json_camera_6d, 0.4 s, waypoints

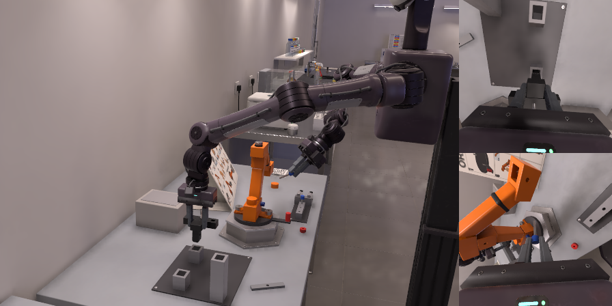R 240 70 1588, -71 70 -1, 62 63 47, 15. L -99 217 1318, -3 94 34, -96 -12 25, 35. Base. Camera 1525, 4 -96 -29
{"right": {"position": [0.240, 0.070, 1.588], "rotation": [-0.332, -0.330, 0.884, 0.617, 0.633, 0.468], "gripper": 0.015}, "left": {"position": [-0.099, 0.217, 1.318], "rotation": [-0.278, 0.319, -0.906, -0.960, -0.118, 0.253], "gripper": 0.035}, "base": [0.000, 0.000, 0.000]}

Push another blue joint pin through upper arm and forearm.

{"right": {"position": [0.217, 0.044, 1.528], "rotation": [-0.379, -0.624, 0.683, 0.297, 0.617, 0.729], "gripper": 0.000}, "left": {"position": [-0.099, 0.217, 1.317], "rotation": [-0.278, 0.321, -0.905, -0.960, -0.118, 0.254], "gripper": 0.000}, "base": [0.000, 0.000, 0.000]}
